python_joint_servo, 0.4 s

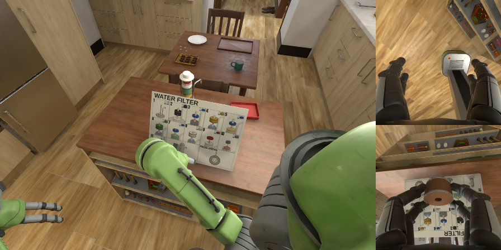R joints -27 -37 63 101 82 158 81, 397 -161 201, 30 -34 -89, 75 66 0, 45, tips 19 -30 146, 18 31 146, -18 26 146, -18 -25 146. L joints 18 -36 95 58 70 -159 142, 416 308 201, 0 0 -100, 0 -100 0, 126, tips 18 74 147, 18 -74 147, -18 -74 147, -18 74 147. Torso joints 834. Base. Head -28 50. Camera 99 -35 796, 57 -30 -77, -47 -88 0
right.servo_j([-0.469, -0.647, 1.101, 1.763, 1.428, 2.755, 1.414])
right.gripper.move(0.045)
right.move_thumb(0.019, -0.030, 0.146)
right.move_index(0.018, 0.031, 0.146)
right.move_middle(-0.018, 0.026, 0.146)
right.move_ring(-0.018, -0.025, 0.146)
left.servo_j([0.317, -0.626, 1.652, 1.015, 1.223, -2.783, 2.477])
left.gripper.move(0.126)
left.move_thumb(0.018, 0.074, 0.147)
left.move_index(0.018, -0.074, 0.147)
left.move_middle(-0.018, -0.074, 0.147)
left.move_ring(-0.018, 0.074, 0.147)
torso.move(0.834)
base.move(0.000, 0.000, 0.000)
head.move(-0.489, 0.871)

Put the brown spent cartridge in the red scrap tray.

right.servo_j([-0.471, -0.647, 1.104, 1.759, 1.425, 2.757, 1.413])
right.gripper.move(0.030)
right.move_thumb(0.019, -0.016, 0.143)
right.move_index(0.019, 0.011, 0.140)
right.move_middle(-0.017, 0.008, 0.140)
right.move_ring(-0.017, -0.009, 0.142)
left.servo_j([0.318, -0.623, 1.650, 1.013, 1.223, -2.783, 2.475])
base.move(-0.065, -0.092, 0.060)
head.move(-0.487, 0.871)
